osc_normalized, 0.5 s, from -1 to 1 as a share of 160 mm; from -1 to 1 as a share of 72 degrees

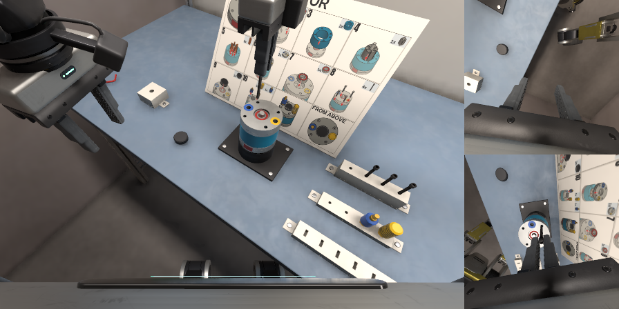R 440 -55 219, 0 0 -100, 86 -51 0, 9. L 313 199 195, 0 0 -100, -93 36 0, 50. Base. Head 0 57. Camera 110 0 441, 54 0 -84, 0 -100 0

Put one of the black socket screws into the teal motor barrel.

[-0.007, -0.010, -0.056, 0.000, 0.000, 0.000, 0.99, 0.000, 0.000, 0.000, 0.000, 0.000, 0.000, 0.09, 0.000, 0.000, 0.000, 0.000, 0.000]
